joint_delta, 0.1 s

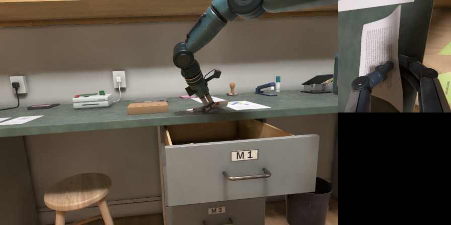R joints -41 -10 70 59 -42 63 -113, 534 326 209, 42 -44 -80, -91 -22 -36, 2, tips 0 -8 123, 10 9 123, -10 8 123. Torso joints 653. Camera -228 532 336, 98 -8 -18, -9 -99 -5

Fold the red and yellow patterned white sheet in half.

R500500500500500500500508t500489500i500499500m500500500
